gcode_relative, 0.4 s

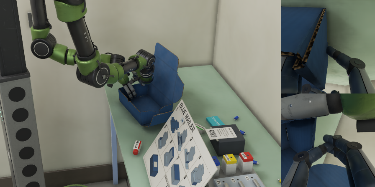R 510 127 99, 7 84 -53, -29 53 80, 0, tips 0 5 139, 12 -1 144, -12 -1 144. L 467 113 27, 40 -10 -91, 9 99 -6, 4, tips 0 3 144, 12 -19 146, -12 -17 146. Base. Camera -297 -1551 1043, 39 79 -48, 90 -44 0

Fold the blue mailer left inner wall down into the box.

T1 G91 G1 X-0.2 Y-8.6 Z-17.1 A-1.7 B2.6 C3.6 S0.0
T1 M100 (thumb) 0.0 -1.6 0.9
T1 M100 (index) 0.0 1.0 0.0
T1 M100 (middle) 0.0 1.0 -0.1
T2 G91 G1 X1.3 Y-8.4 Z-1.9 A-0.1 B-0.4 C3.6 S0.0
